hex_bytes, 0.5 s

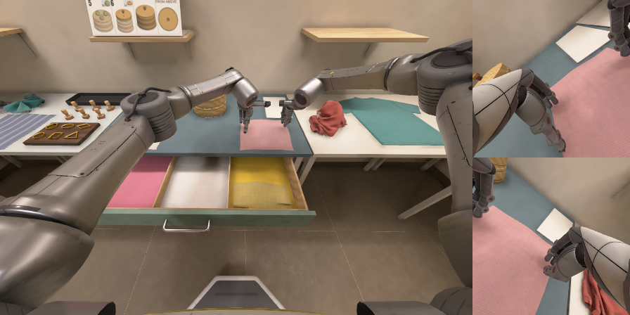R 243 449 674, 0 100 3, 2 -3 100, 9, tips 16 38 134, 25 63 136, 7 63 135, -11 64 131. L 52 454 678, -1 100 3, -1 3 -100, 61, tips 8 16 131, 25 -62 135, 6 -62 135, -11 -62 131. Base. Head 0 46. Camera 1303, 0 72 69, 100 0 0

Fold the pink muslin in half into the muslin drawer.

8008008008008008008E47AE5F88017FD7E880A8007E88018007E6800800800800800800800675800800800800800800800800800800800800800800800800800
